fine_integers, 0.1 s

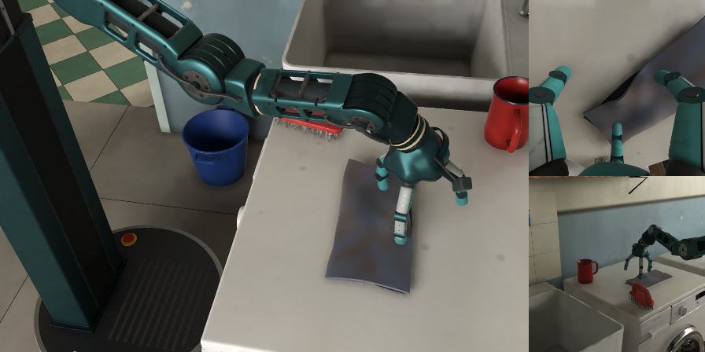R 707 -135 39, 5 1 -100, -95 -30 -5, 128, tips 0 -80 153, 59 34 153, -59 34 153. Camera 672 -850 807, -20 68 -70, 97 22 -7
70735,-13515,3914,-24999,18306,-514,12754,0,-8036,15271,5892,3402,15271,-5874,3391,15277

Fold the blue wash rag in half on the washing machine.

71473,-13054,4024,-24045,19561,-545,12723,0,-8073,15262,5837,3416,15277,-5817,3405,15282
